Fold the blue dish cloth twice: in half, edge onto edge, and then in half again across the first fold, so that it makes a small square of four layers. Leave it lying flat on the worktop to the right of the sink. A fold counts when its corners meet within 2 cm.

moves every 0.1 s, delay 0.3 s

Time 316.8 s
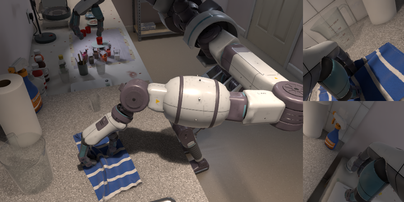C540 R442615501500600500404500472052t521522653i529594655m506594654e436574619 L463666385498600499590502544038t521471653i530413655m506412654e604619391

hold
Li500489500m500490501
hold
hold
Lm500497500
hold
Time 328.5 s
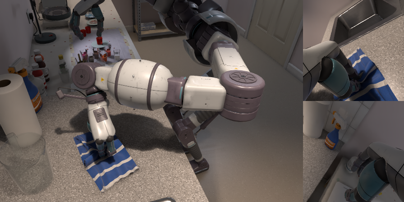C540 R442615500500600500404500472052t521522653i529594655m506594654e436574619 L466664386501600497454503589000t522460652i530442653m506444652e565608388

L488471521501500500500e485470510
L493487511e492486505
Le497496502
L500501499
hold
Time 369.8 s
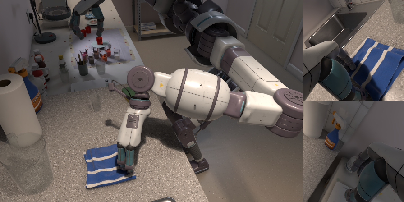C540 R442615501500600500404500472052t521522653i529594655m506594654e436575619 L487666383500600502517498599062t534484654i529401655m506402654e605626391

hold
hold
L500501499502500499500
L500501499503500499500
L499501499504500499500
L500501499504500499500
L500501499
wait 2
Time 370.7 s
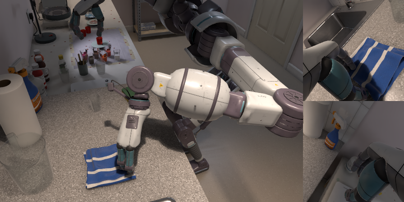C540 R442615501500600500404500472052t521522653i529594655m506594654e436575619 L487665383501600504517496599061t536483653i529401655m506402654e605626391

Lt508501500
hold
hold
hold
hold
hold
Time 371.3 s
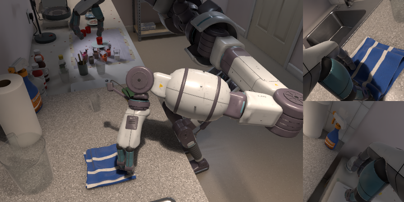C540 R442615501500600500404500472052t521522653i529594655m506594654e436575619 L487665382501600506517494598062t541484653i530402655m506402654e605626391

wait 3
L500501500503500500500
L500501499504500499500
L500501499
hold
L500502500501500500500
hold
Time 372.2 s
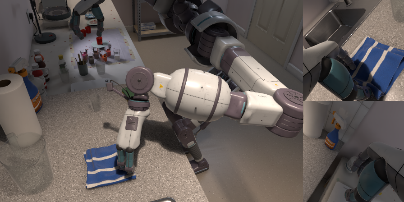C540 R442615501500600500404500472052t521522653i529594655m506594654e436575619 L487665382501600509517491598062t543484653i530402655m506401654e605626391

Lt499489500
Lt499487500
hold
hold
hold
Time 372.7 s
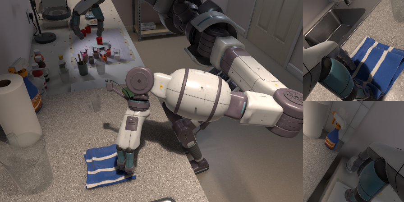C540 R442615501500600500404500472052t521522653i529594655m506594654e436575619 L487665382501600509517491598058t543480653i530402655m506401654e605626391

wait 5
L500503501499501500500
L500503502497501500500
L500504502496500500500
L500504501495500501500
L500504501495500501500
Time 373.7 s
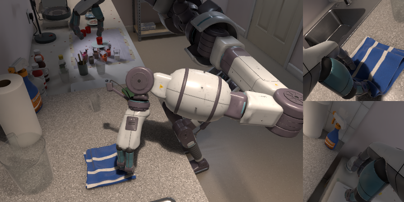C540 R442615501500600500404500472052t521522653i529594655m506594654e436575619 L487665382501600509517491598050t542472653i529402655m506401654e605626391

L500504501496500500500
L500504501496500500500
L500504501496500501500
hold
hold
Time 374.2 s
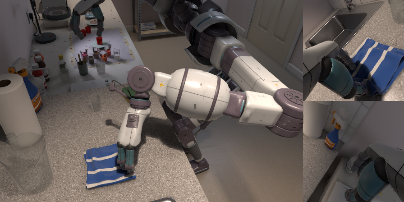C540 R442615501500600500404500472052t521522653i529594655m506594654e436575619 L487666383500600500517500599049t542472653i529402655m506401654e606626391

hold
L499504499501500499500
L499504498502500499500
L500504499502500499500
L500504499
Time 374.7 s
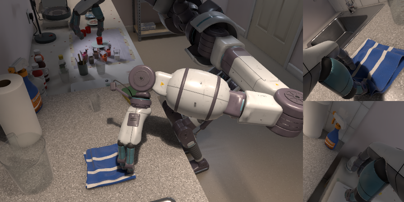C540 R442615501500600500404500472052t521522653i529594655m506594654e436575619 L487666383498600497517504598049t542471653i529402655m506401654e606626391

hold
hold
Li500491500m500491500
hold
hold
hold
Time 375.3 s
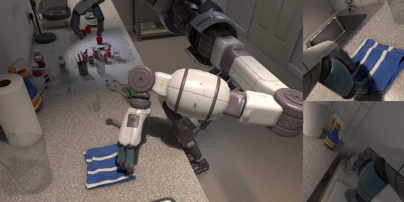C540 R442615501500600500404500472052t521522653i529594655m506594654e436575619 L487666383499600499517502598049t542471653i529402655m506402654e606626391

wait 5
Li500491500m500489501
hold
Li500491500
hold
hold
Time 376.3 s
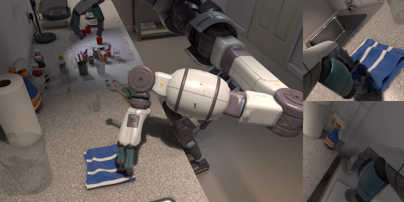C540 R442615501500600500404500472052t521522653i529594655m506594654e436575619 L487666383499600499517501598059t542470653i530390655m506391654e606626391

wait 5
L500502499503500499500
L500500498507500498500
L499499497509500498500
L499498497508500499500
L500500498505500499500
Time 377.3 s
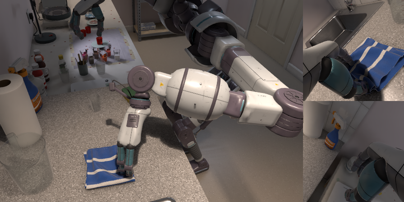C540 R442615501500600500404500472052t521522653i529594655m506594654e436575619 L487666383500600501517499599065t542471653i530384655m506386654e606626391

L500501499
hold
hold
Lt484513500
Lt481512500
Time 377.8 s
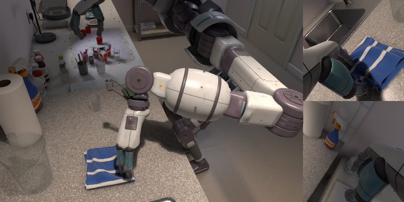C540 R442615501500600500404500472052t521522653i529594655m506594654e436575619 L487664382502600509517491598066t542471653i530384655m506385655e605626391

Lt482510500
hold
hold
hold
hold
hold
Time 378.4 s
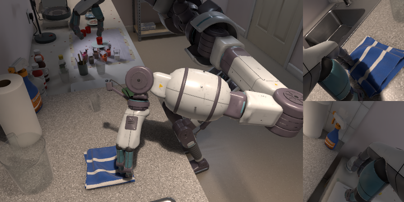C540 R442615501500600500404500472052t521522653i529594655m506594654e436575619 L487664382502600509517491598077t523483653i530384655m506385655e605626391

hold
L500498500
L500494500
L500489500
L500484500501500500500
L500480500
L500480500
L500488500
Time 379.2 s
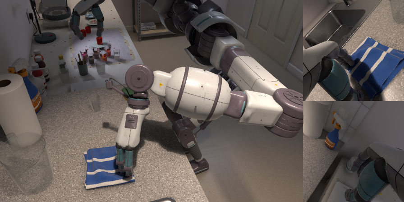C540 R442615501500600500404500472052t521522653i529594655m506594654e436575619 L487662382502600509517490598079t522483653i530384655m506384655e604626391

hold
hold
hold
L493501507500498500500
L484501515499495500500
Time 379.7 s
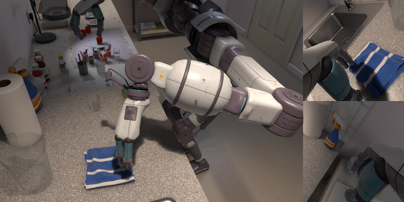C540 R442615501500600500404500472052t521522653i529594655m506594654e436575619 L487655382502599510517490598079t522483653i530384655m506384655e603625390

L474502523499493500500
L469503528499491500500
Re500500500 L467503531499490500500e450491494
L467502532498490499500
L468501530498491499500
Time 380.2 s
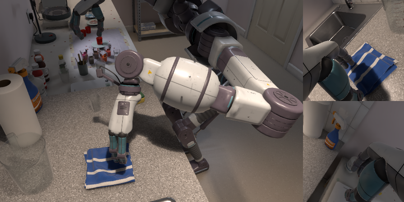C540 R442615501500600500404500472052t521522653i529594655m506594654e436575619 L479655389500600509509491599079t522483653i530384655m506383655e595624388

L470503529499491500500e452489500
Re500500501 L474506524499492500500e461486503
L479510520499494500500e469486504
L487514513e481492503
L493514506500499500500
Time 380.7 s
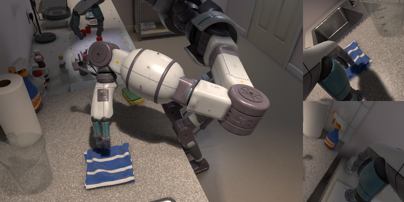C540 R442615501500600500404500472052t521522653i529594655m506594654e436575619 L463657404499600506492493599079t522483653i530384655m506383655e569620387

L499511501
hold
L500501500
hold
hold
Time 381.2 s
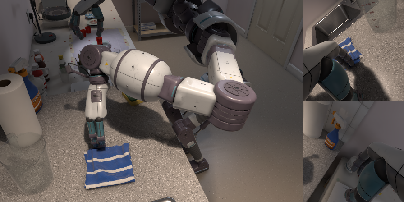C540 R442615501500600500404500472052t521522653i529594655m506594654e436575619 L458663409499600506487494599079t522483653i530384655m506383655e560616387

L500502498500498500500
L499504496500495500500
L498505496500495500500
L499505498
L500505500
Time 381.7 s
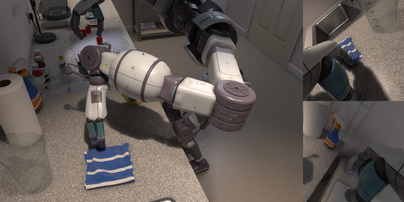C540 R442615501500600500404500472052t521522653i529594655m506594654e436575619 L458663409499600506486494599079t522483653i530384655m506383655e560616387

L501504500
hold
L500502500
hold
L500502500
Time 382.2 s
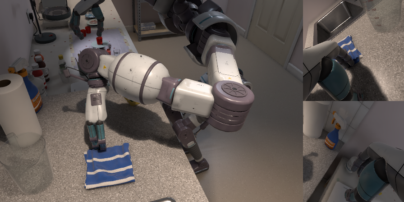C540 R442615501500600500404500472052t521522653i529594655m506594654e436575619 L458665408499600505482495598079t522483653i530384655m506383655e559617387

hold
L499502500
L498502499
L497502499
L497502499
L497502499
L496502499
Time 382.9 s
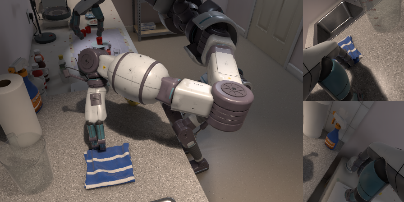C540 R442615501500600500404500472052t521522653i529594655m506594654e436575619 L457665408499600505482495598079t522483653i530384655m506383655e558617388

hold
hold
hold
L500498500t499513500i500505500m500506500
L499494500t499515500i500502500m500504500
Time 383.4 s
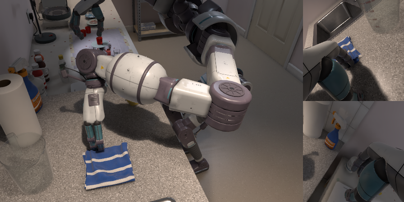C540 R442615501500600500404500472052t521522653i529594655m506594654e436575619 L456665407499600505482495598079t522483653i530384655m506383655e557617388

L499484498m500503500
Re500500501 L499477493m500499500e502488501
L498480476499497500500m500498500e503488501
L496490458497494499500e503495500
L495499447496492499500e501500500
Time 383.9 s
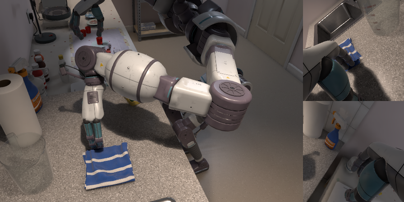C540 R442615501500600500404500472052t521522653i529594655m506594654e436575619 L456661407499600505482495598089t521497654i529387655m506387655e557616388

L494503446496492499500
L495505453496493499500
L496507463496495500500
L498512478497497500500
L500516490
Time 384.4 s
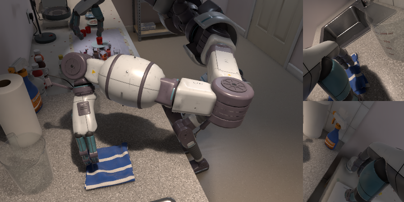C540 R442615501500600500404500472052t521522653i529594655m506594654e436575619 L453658384501600501471499596091t521498653i530386655m506386655e558614388

L500512498
L499505500
Le501498500
hold
hold
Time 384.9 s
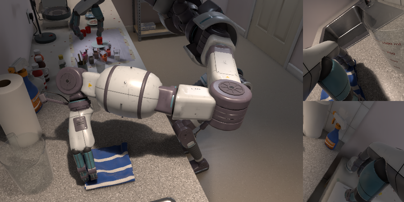C540 R442615501500600500404500472052t521522653i529594655m506594654e436575619 L453663375501600498467502595091t521498653i530386655m506386655e557616388

L501504500499499500500
L501507500499498500500
L501508501
L501506501
L500505500
